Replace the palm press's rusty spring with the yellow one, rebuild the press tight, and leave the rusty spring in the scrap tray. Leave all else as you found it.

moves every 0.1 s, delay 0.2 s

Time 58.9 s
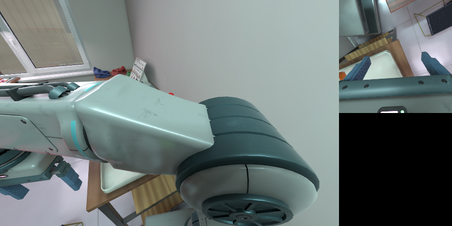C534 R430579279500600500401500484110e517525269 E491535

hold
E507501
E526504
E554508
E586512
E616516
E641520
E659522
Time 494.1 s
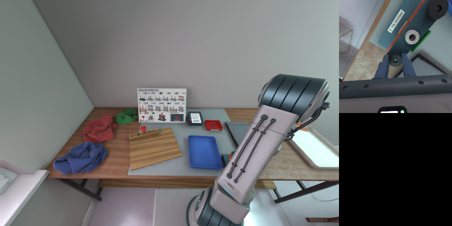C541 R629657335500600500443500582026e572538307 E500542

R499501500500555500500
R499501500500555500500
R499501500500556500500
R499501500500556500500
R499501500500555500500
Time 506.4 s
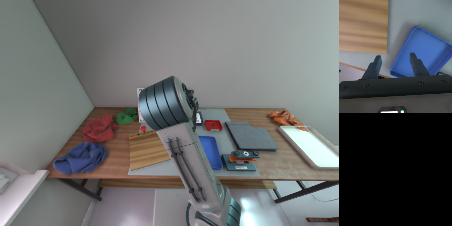C541 R525646367501600499587500549060e500537298 E500542

R450504516500478500500
R451503515500478500500
R452501515501478501500
R453501515501478501500
R453502515500478501500
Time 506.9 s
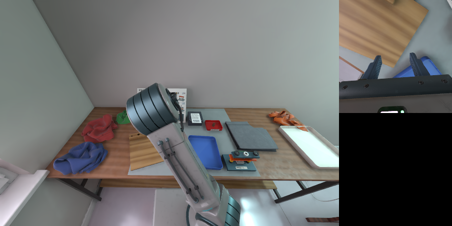C541 R500648374501600499562500579060e493542300 E500542

R453503515500478500500
R453502515500478500500
R453502515500478500500
R454508514500478501500
R457514512500481501500
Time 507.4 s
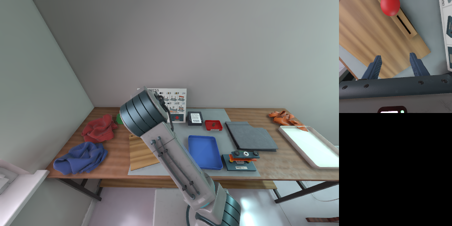C541 R475649382501600500527500596060e486549304 E500542

R465521510500488501500
R474523509
R483521506e487520507
R488515504
R493508501
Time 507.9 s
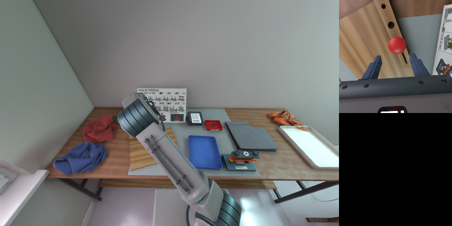C541 R455656388501600499501501600060e479561311 E500542

hold
hold
hold
R501505500501500500496
R501510501501500501500
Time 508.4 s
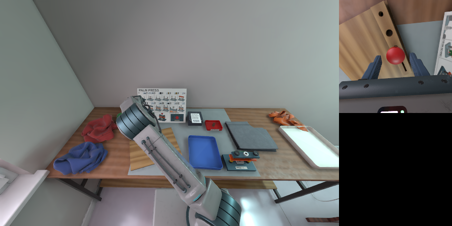C541 R452660389500600499501501600060e477565312 E500542

R501514500501500502500
R501514500
R501513500500500501500
R501511500
R501508500
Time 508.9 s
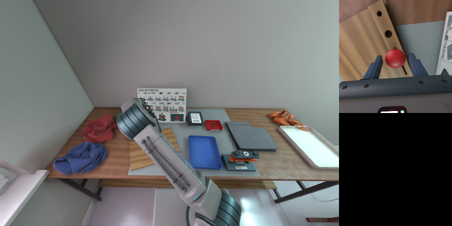C541 R452665389498600501501499600056e476566313 E500542

R501504500
R500502500
hold
R500500500
hold
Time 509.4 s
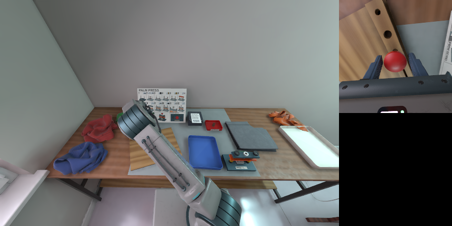C541 R453669389498600501501500600056e476568314 E500542

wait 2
R500500500500500500460
R500500500500500500460
R500500500500500500460
R500500500500500500490
R500500500500500500490
